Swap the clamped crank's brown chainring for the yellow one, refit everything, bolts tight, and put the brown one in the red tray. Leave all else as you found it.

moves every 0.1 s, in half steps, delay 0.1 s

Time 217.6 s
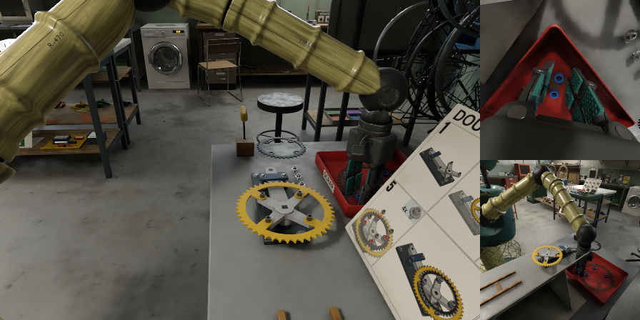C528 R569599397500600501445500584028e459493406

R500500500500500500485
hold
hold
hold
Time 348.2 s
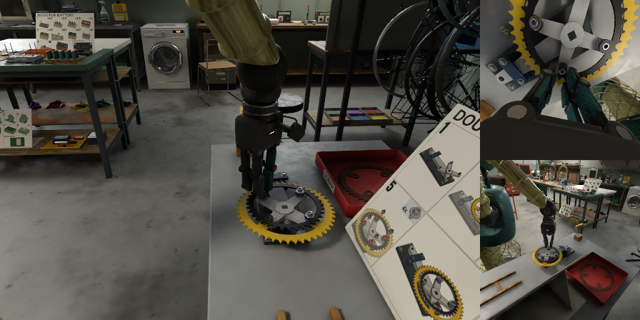C528 R509585384500600500446500416017e452446315

R496498493500434500500e485492510
R499500496500462500500e492496506
hold
hold
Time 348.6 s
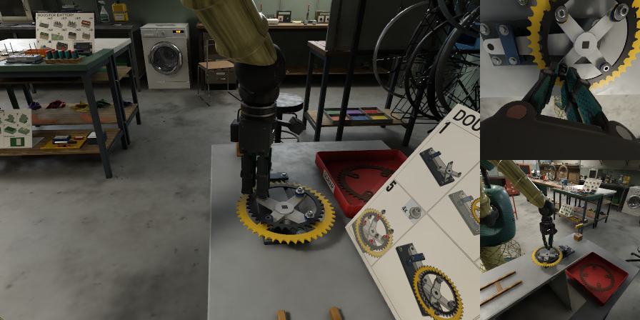C528 R509585383500600500475500403017e450445317

hold
R499498504500534500490
R501498507500572500500
R504498513500596500500
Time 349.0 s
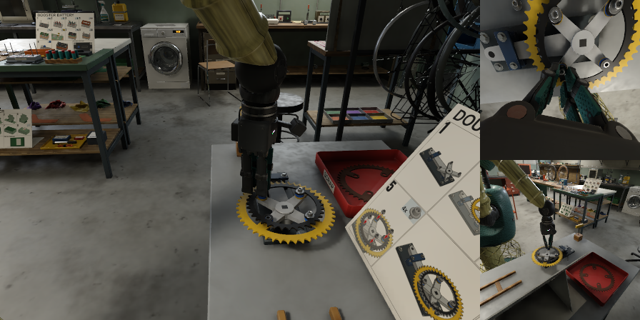C528 R509585384500600500451500413009e447444323

R507500510500610500500e447490602
R511500508500616500500e444496611
R513500507499616499497
R514500503499616499500
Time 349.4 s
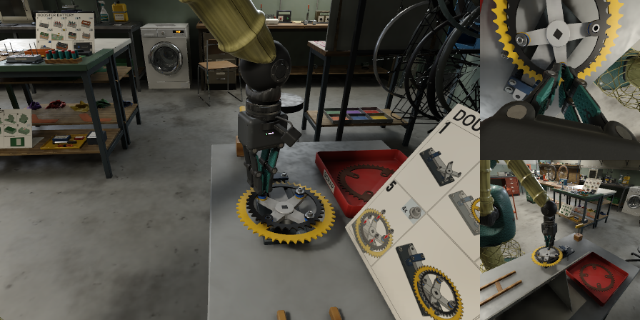C528 R511585386500600501402500480008e436442345

R516500498499616499500
R514500494499616499500e454522606
R513500493499614499500e453530608
R510500490497614500500e456536605
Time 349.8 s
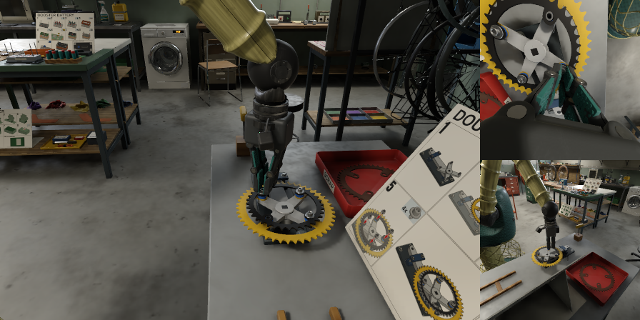C528 R514585385499600501423499564008e427447366

R507500487497616500500e458540602
R506500486496616499500e460544601
R501500484496614499500e463550595
R498500487497604500500e467550585
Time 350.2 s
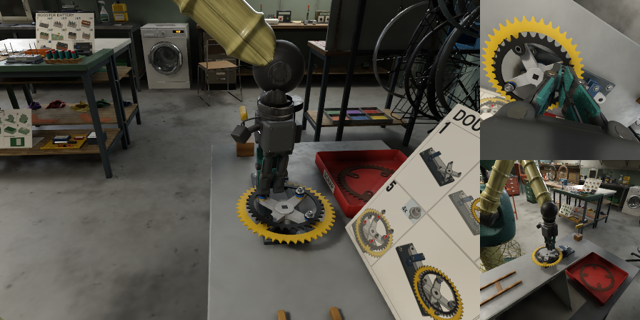C528 R516585382499600501500499600008e419456387

R496500487499594499500e475538562
R494500489497588500500e486516528
R493500490497588500500e494502503
R491500492497588500500e494496497
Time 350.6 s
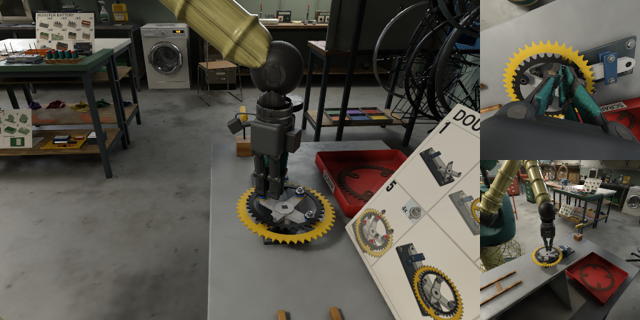C528 R515585380500600501565499576008e416460394

R490500493499588501500e494498500
R489500494499590501500e494498497
R489500497500590500500e493494493
R487500499500588500500e498486482
